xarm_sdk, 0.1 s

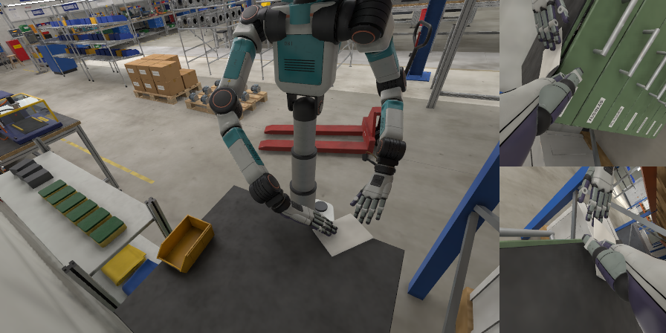R 423 178 968, 18 15 -97, -52 85 3, 26, tips 56 104 74, 26 140 92, 4 150 97, -17 141 93, -39 121 81. L 193 349 946, 5 23 -97, -96 27 1, 26, tips 56 -104 74, 27 -140 92, 4 -150 97, -18 -142 93, -39 -121 80. Camera 873 361 1643, -61 -49 -62, -55 83 -12
right.set_servo_cartesian([423.4, 178.2, 967.8, 178.1, 13.5, -149.0])
right.set_gripper_position(236)
right.move_thumb(55.7, 103.9, 74.5)
right.move_index(26.2, 139.9, 92.1)
right.move_middle(4.4, 149.6, 97.5)
right.move_ring(-17.2, 141.4, 92.9)
right.move_little(-39.5, 120.8, 80.6)
left.set_servo_cartesian([193.0, 348.8, 945.9, 179.4, 13.7, -105.5])
left.set_gripper_position(238)
left.move_thumb(55.5, -103.7, 74.0)
left.move_index(27.0, -139.8, 92.2)
left.move_middle(4.0, -149.9, 97.1)
left.move_ring(-17.5, -141.6, 92.8)
left.move_little(-39.5, -121.0, 80.3)

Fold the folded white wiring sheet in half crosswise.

right.set_servo_cartesian([424.0, 175.8, 963.4, 179.9, 13.5, -148.2])
right.set_gripper_position(199)
right.move_thumb(55.7, 104.2, 74.5)
right.move_index(28.5, 134.0, 98.5)
right.move_middle(4.6, 147.9, 99.1)
right.move_ring(-17.7, 140.8, 92.7)
right.move_little(-39.2, 120.2, 80.9)
left.set_servo_cartesian([192.8, 347.9, 945.6, 179.5, 13.6, -105.6])
left.set_gripper_position(237)
left.move_thumb(55.6, -103.7, 74.1)
left.move_index(27.1, -139.1, 92.8)
left.move_middle(4.0, -150.7, 96.3)
left.move_ring(-17.5, -141.2, 92.4)
left.move_little(-39.5, -121.2, 80.4)
